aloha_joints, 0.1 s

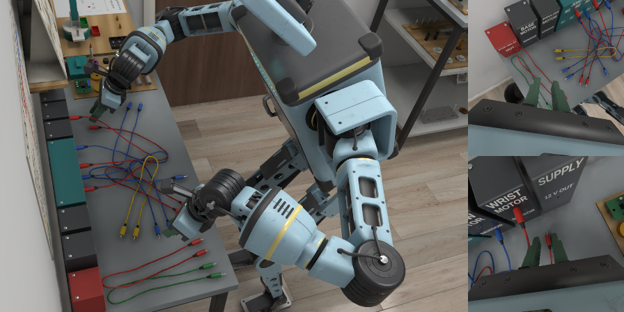R joints 77 44 -58 112 35 -88 66, 562 -248 59, 50 -10 -86, -20 -98 0, 23. L joints 100 75 -68 127 84 -67 10, 470 278 182, 36 -33 -87, -67 -74 0, 23. Torso joints 386. Base. Camera 668 898 1110, -32 -62 -72, -94 33 13
[1.746, 1.305, -1.190, 2.218, 1.460, -1.170, 0.167, 0.21, 1.339, 0.777, -1.017, 1.951, 0.612, -1.534, 1.152, 0.21, 0.386, 0.000, 0.000, 0.000]

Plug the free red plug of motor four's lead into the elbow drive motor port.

[1.746, 1.304, -1.190, 2.218, 1.460, -1.171, 0.167, 0.21, 1.325, 0.771, -1.022, 1.940, 0.595, -1.523, 1.160, 0.15, 0.386, 0.000, 0.000, 0.000]
